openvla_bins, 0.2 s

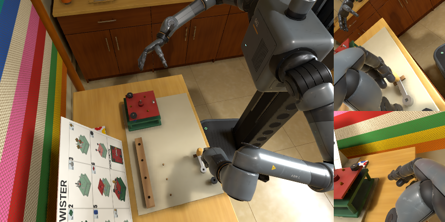R -65 -218 994, 11 99 7, -99 12 -7, 96, tips 17 -13 122, 29 106 123, 6 107 125, -18 107 121. L 164 194 718, -3 55 84, 25 82 -52, 38, tips 17 -20 124, 26 -74 124, 6 -74 124, -13 -40 66. Base. Camera 827, 2 -55 -84

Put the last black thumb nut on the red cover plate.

128 128 128 128 128 128 255 128 128 128 128 128 128 128 128 128 128 128 128 139 147 138 128 128 128 101 128 128 128 128 128 128 128 128 128 128 128 128 128 128 128
